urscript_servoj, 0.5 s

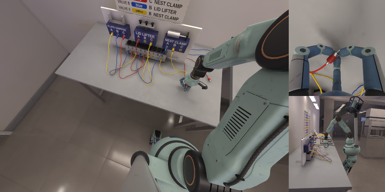R joints -6 29 115 -1 29 -117, 427 45 28, 0 0 -100, -56 83 0, 13, tips 0 -18 132, 11 7 131, -11 6 131. Torso joints 285. Base. Head 18 68. Camera 26 228 661, 35 12 -93, 31 -95 0
servoj([-0.0989, 0.5020, 2.0038, -0.0220, 0.5140, -2.0432])
rq_move(233)
set_thumb([0.000, -0.018, 0.132])
set_index([0.011, 0.007, 0.131])
set_middle([-0.011, 0.006, 0.131])
set_torso([0.285])
set_base([0.000, 0.000, 0.0000])
set_head([0.3185, 1.1891])

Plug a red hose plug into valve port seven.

servoj([-0.0175, 0.4645, 2.2033, -0.0075, 0.3570, -2.2233])
rq_move(255)
set_thumb([0.000, -0.011, 0.129])
set_index([0.008, 0.000, 0.128])
set_middle([-0.010, 0.003, 0.130])
set_base([0.000, 0.000, 0.0001])
set_head([0.3159, 1.1891])
